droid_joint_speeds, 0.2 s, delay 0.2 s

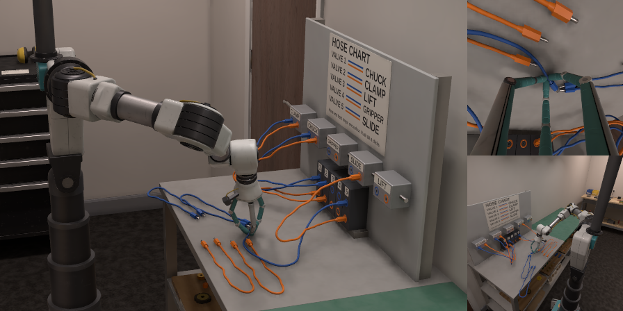R joints 89 52 -123 117 67 -45 -12, 522 -171 11, 15 23 -96, 7 97 24, 2, tips 0 -2 198, 10 9 198, -5 6 198. Torso joints 453. Base. Camera -143 -2156 1025, 27 90 -34, 96 -29 1

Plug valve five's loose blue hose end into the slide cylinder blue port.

[0.05, 0.03, 0.02, 0.07, 0.00, -0.06, 0.07, 1.00, 0.000, -0.030, 0.012, 0.000, 0.000, 0.000, 0.000, 0.000, 0.000, 0.000, 0.000, 0.000, 0.00]
